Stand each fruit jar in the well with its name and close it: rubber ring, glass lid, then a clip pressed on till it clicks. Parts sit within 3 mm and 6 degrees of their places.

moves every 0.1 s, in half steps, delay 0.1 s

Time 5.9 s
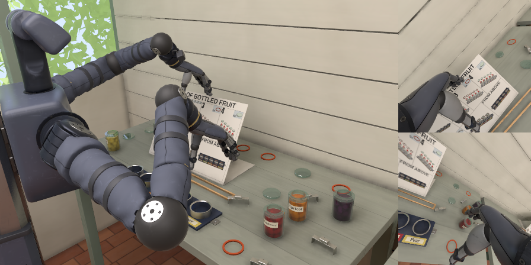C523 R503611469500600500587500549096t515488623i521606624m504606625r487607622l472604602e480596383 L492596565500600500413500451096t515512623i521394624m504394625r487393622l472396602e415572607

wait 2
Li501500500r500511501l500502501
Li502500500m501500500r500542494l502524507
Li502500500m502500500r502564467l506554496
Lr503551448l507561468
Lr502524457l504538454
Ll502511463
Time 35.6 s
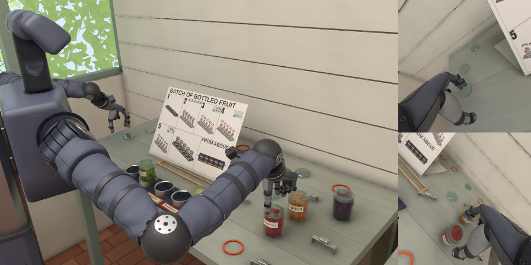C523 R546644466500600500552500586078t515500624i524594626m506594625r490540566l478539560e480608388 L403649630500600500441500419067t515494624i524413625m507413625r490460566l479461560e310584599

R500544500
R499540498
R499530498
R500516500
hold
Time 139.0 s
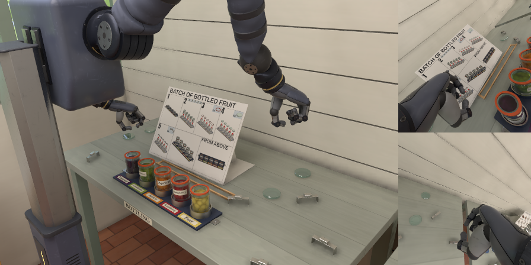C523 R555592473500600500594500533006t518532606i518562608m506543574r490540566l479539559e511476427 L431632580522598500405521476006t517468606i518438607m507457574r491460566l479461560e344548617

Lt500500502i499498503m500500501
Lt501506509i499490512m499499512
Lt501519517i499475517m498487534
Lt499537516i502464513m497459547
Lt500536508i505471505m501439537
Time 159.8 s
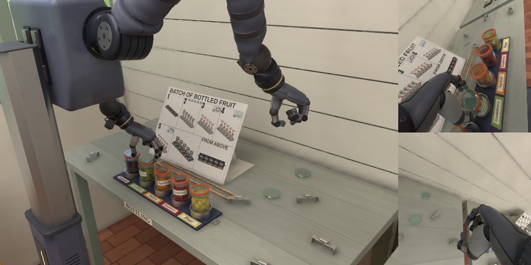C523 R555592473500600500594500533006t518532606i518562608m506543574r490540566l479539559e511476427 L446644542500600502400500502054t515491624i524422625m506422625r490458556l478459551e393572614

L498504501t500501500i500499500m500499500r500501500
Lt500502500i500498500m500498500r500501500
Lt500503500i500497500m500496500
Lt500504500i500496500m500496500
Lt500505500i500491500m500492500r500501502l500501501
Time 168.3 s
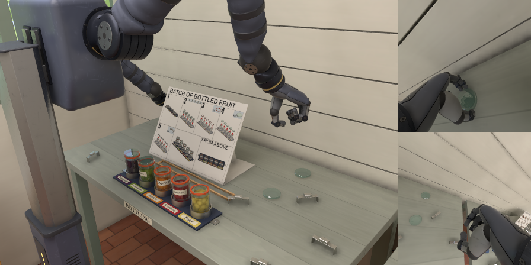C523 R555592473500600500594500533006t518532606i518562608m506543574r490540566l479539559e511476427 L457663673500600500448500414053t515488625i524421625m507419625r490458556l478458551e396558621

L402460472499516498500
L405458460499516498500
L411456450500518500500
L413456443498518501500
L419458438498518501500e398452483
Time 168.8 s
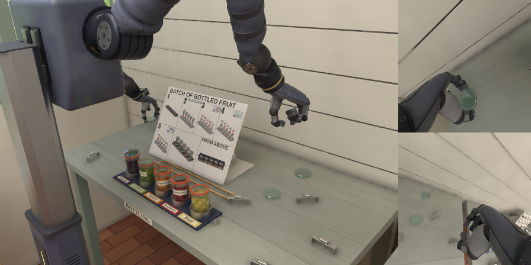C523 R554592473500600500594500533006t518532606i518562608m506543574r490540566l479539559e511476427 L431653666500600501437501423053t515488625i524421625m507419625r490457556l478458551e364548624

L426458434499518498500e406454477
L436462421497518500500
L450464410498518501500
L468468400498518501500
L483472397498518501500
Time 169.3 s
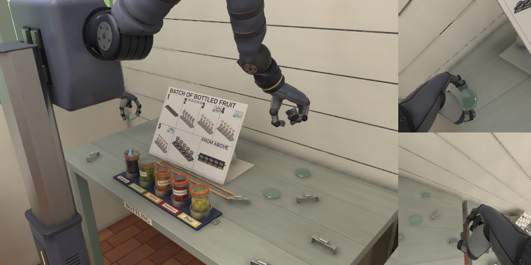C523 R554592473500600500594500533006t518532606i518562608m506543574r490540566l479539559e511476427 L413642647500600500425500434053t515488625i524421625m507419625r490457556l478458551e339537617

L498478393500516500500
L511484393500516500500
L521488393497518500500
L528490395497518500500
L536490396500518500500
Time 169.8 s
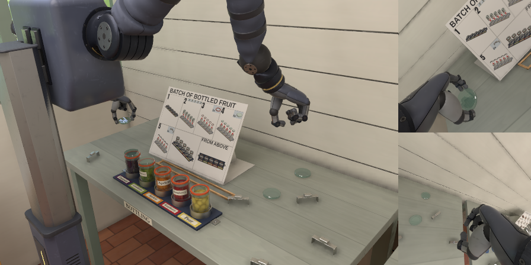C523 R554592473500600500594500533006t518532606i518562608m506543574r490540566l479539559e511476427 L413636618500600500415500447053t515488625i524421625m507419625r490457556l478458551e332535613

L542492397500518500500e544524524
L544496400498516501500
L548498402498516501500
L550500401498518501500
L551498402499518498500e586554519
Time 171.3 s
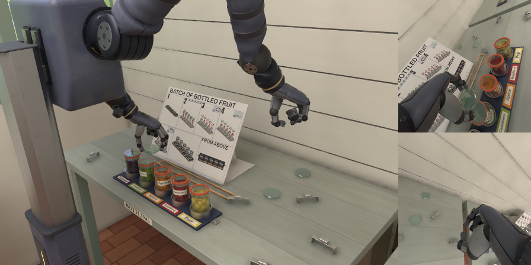C523 R555592473500600500594500533006t518532606i518562608m506543574r490540566l479539559e511476427 L454634539500600500400500492053t515488625i524421625m507419625r490457556l478458551e398574611

L531526443500512500500
L517530467500510500500
L506522485
L500508497
hold
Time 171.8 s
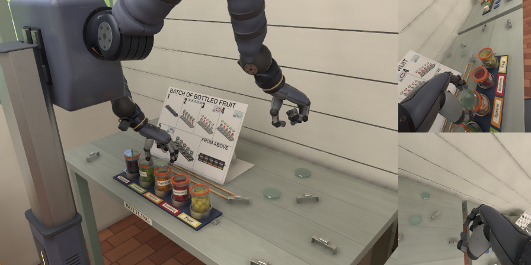C523 R555592472500600500594500533006t518532606i518562608m506543574r490540566l479539559e511476427 L461640525500600500400500502053t515488625i524421625m507419625r490457556l478458551e410580602

Lt502488499i498506500
hold
hold
L502512499503500500500
L502522499t499488499i500506499
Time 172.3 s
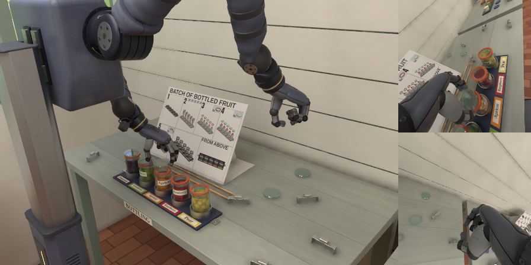C523 R555592473500600500594500533006t518532606i518562608m506543574r490540566l479539559e511476427 L461640525500600500400500502053t517488625i523420626m506419625r490457556l478458551e410580602

L502524499503500500500
L500520500t499491499i500504499m500505499
L499512498t500497500i500501500m500502500
Lt501501500i499499500m500499500
Lt501502500i499497500m500498500
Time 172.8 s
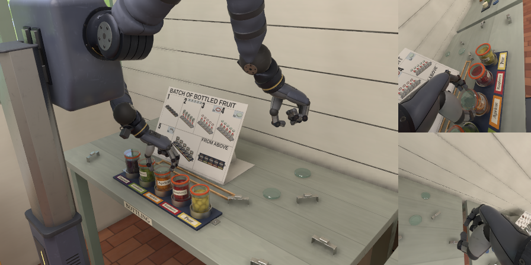C523 R555592473500600500594500533006t518532606i518562608m506543574r490540566l479539559e511476427 L462645525500600502400500502054t516489625i523420625m506419626r490457556l478458551e409582600

Lt501503500i499496500m500496500
Lt500504500i500496500m500496500
Lt499505500i501494500m500494500r500502504l500502504
Lt499503500l500501503
Lr500502507l501502506
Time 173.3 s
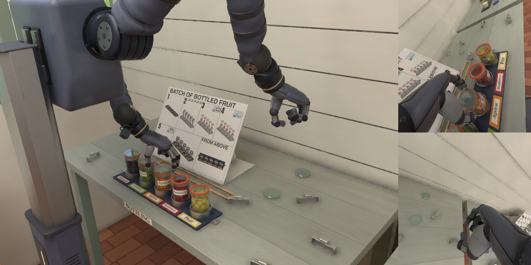C523 R555592473500600500594500533006t518532606i518562608m506543574r490540566l479539559e511476427 L462645525500600502400500502064t516493625i523415625m507414626r490457556l478459551e409582600

Lr500500504l501500503
Lr500500504l500500503
Ll500500502
Lr500500502
Lr500500502
Ll501500501
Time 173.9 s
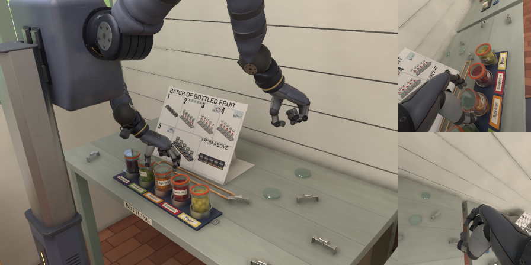C523 R555592473500600500594500533006t518532606i518562608m506543574r490540566l479539559e511476427 L462645525500600502400500502069t516495625i523412625m507411626r490459565l478460558e409582600

Lr500501501
Rt500497505i499504506m500500504
Rt500485514i499517514m499504521 Ll500501501
Rt501469518i501531516m498527543
Rt499465512i503536509m499549545
Rt499472503i505522502m501557527
Rt497486498i505509499m502536507
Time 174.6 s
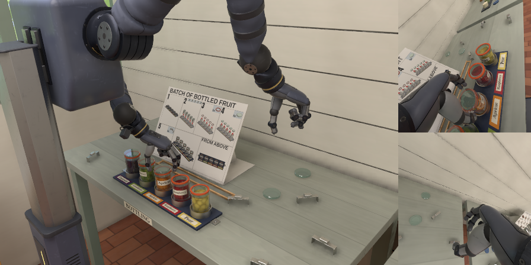C523 R555592473500600500594500533061t518504625i518594626m504566617r490540566l479539559e511476427 L462645525500600502400500502069t516495625i523412625m507411626r490460566l479461560e409582600

Rt498493498i504504499m501519500
hold
hold
hold
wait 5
Re497506490
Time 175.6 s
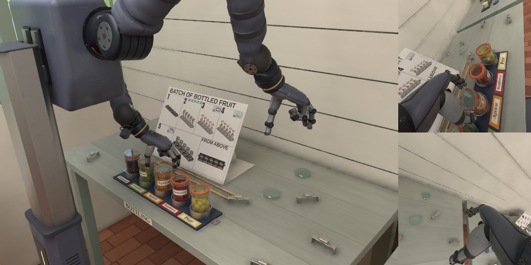C523 R555592473500600500594500533096t515488623i524606624m506606625r490540566l479539559e511476427 L462645525500600502400500502069t516495625i523412625m507411626r490460566l479461560e409582600

R500500500500502500500e495518471
Re491526456 L500500500
Re489532453 L500500500
Re488536451
Re488540451
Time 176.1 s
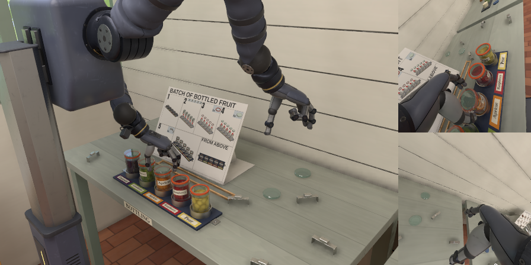C523 R555592473500600500595500532096t515488623i524606624m506606625r490540566l479539559e509481419 L462645525500600502400500502069t516495625i523412625m507411626r490460566l479461560e409582600

Re488542451
Re487546454
Re488544461
hold
hold
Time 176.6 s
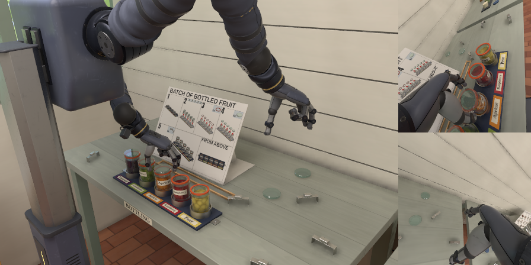C523 R555592473500600500595500532096t515488623i524606624m506606625r490540566l479539559e506493407 L462645525500600502400500502069t516495625i523412625m507411626r490460566l479461560e409582600

hold
hold
hold
hold
hold
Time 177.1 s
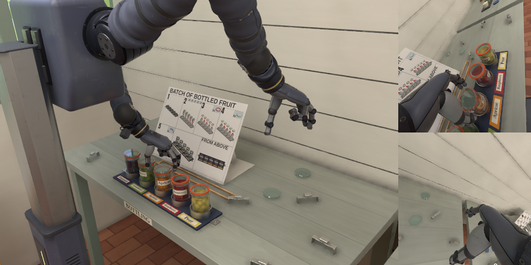C523 R555592473500600500595500532096t515488623i524606624m506606625r490540566l479539559e506493407 L462645525500600502400500502069t516495625i523412625m507411626r490460566l479461560e409582600

hold
hold
hold
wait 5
R500526503500498500500t500511502i500491501m500494500 L500474503500498500500e508488507
R503556508500496500500i500486501m500488500 L495446509500494500500e508480514
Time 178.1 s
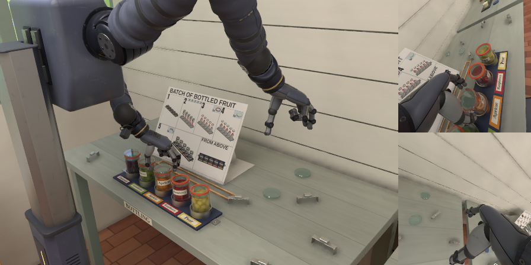C523 R555592473500600500595500532096t515488623i524606624m506606625r490540566l479539559e506493407 L462645525500600502400500502069t516495625i523412625m507411626r490460566l479461560e409582600

R512580521500496500500i500491501m500488500 L482438532500486500500e485478529
R521588540500496500500t500506500i500496500m500495500 L465446560500480500500e456474544
R527576565500496500500t500502500 L453464582500476500500e430470554
R534556583499496498500t500507501i500495500m500497500r500500499 L445480593500476500500e414468556
R540534593499496498500t500501500i500499500r500499500 L444492597500476500500e405464551
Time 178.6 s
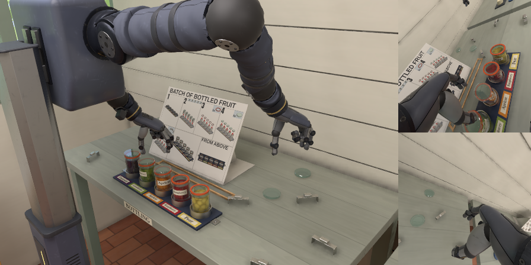C523 R559611481499600500593501536078t515501624i524593626m506595625r490540566l479539559e516519407 L455632536500600501401500488069t516495625i523412625m507411626r490460566l479461560e402576609

R543518598502496499500t500509500i500497500m500496500r500500499e524636547 L444498594500476500500e400458544
R544510600502494499500t500498500i500501500m501500500r499500500 L444500591498476501500e396452535
R546508598t500497500r500501500 L445500593498476501500e395446528
R546512598499496498500r500500501 L447500594500476500500
R544520600499494498500 L445498596500476500500
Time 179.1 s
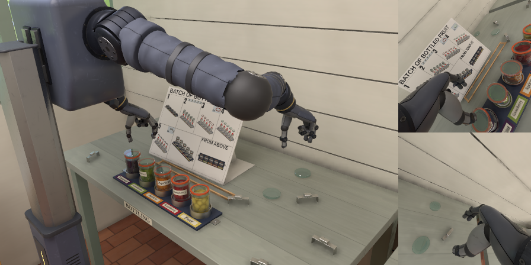C523 R570617507499600500592501540073t515503625i524591626m507592625r490540566l479539559e522554421 L440631561500600500406500466069t516495625i523412625m507411626r490460566l479461560e374564620

R542530597500494497500 L444496594500476500500
R541542589500496497500m500499500 L445494593500476500500e404434494
R538558579502496499500 L444492591500476500500e412434485
R535572571502496499500 L445490593501476502500e416436479
R529586556500496497500 L447488592500476500500
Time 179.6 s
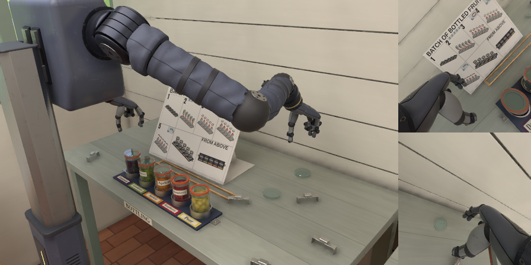C523 R581627532499600500590501544075t515502625i524591626m507592625r490540567l479539559e526570448 L424630587500600500416500446069t516495625i523412625m507411626r490460566l479461560e346547619

R522594544500496497500 L447484592500476500500
R515598529500496497500 L444480591500476500500
R509594515 L446476590500476500500
R506578505503498498500 L447470589500476500500
R504556499 L449464588500476500500
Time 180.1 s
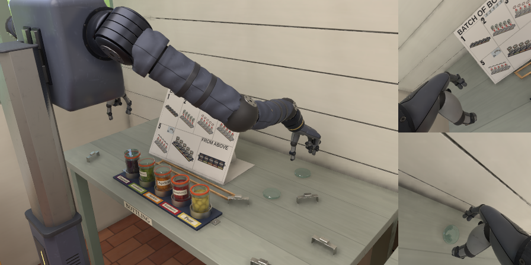C523 R586651544499600499588501548075t515502625i524591626m507592625r490540567l479539559e522579468 L410625611500600500430500429069t516495625i523412625m507411626r490460566l479461560e326532609

R504530495 L451456584500476500500
L453448580500476500500
R500500497499500498500 L456438574500476500500
L460428566502476499500
L471420550501478502500e472486464
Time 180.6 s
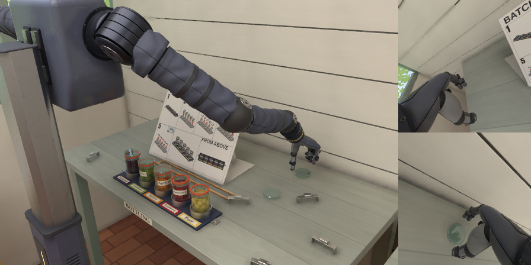C523 R586659544500600500587500548075t515502625i524591626m507592625r490540567l479539559e520581472 L396612633500600499448499415069t516495625i523412625m507411626r490460566l479461560e315523597

L479418534501480502500e477496467
L489428519500484500500e484496477
L495448506500488500500
L500472503
L501492502500498500500
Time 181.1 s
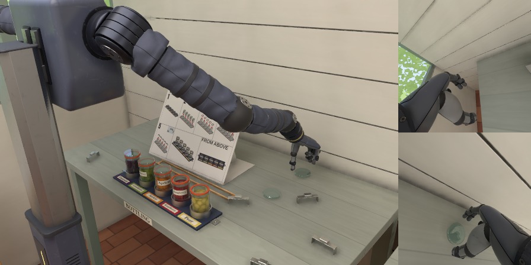C523 R586659544500600500587500548075t515502625i524591626m507592625r490540567l479539559e520581472 L391593642500600500463500407069t516495625i523412625m507411626r490460566l479461560e310520590

hold
hold
R502516499
R503534500
R501540502
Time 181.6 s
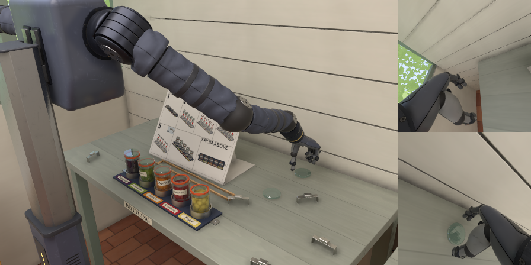C523 R586660544500600500587500548075t515502625i524591626m507592625r490540567l479539559e519581473 L391592642500600500464500407069t516495625i523412625m507411626r490460566l479461560e310520590

R501532502
R500518500
R499506498 L499500498
hold
Rt500502500i500497500m500496500
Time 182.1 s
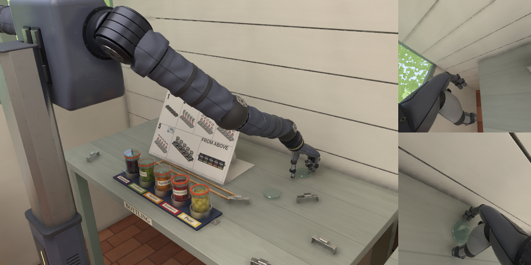C523 R586667544500600500587500549075t515502625i524591626m507592625r490540567l479539559e518582479 L391592642500600500464500407069t516495625i523412625m507411626r490460566l479461560e310520590

R500500500t500503500i500496500m500495500
Rm500495500
Rt500503500i500496500m500495500
Rt500503500i500496500m500495500
Ri500496500m500495500
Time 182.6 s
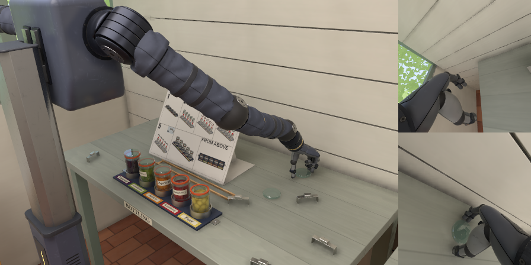C523 R586667544500600500587500548067t515504625i524587626m507586625r490540567l479539559e517582479 L391592642500600500464500407069t516495625i523412625m507411626r490460566l479461560e310520590

Rt500503500i500496500m500495500
Rt500503500i500496500m500495500
Ri500495500m500495500
Rt500503500i500495500m500499500
Rt499498500i500495500
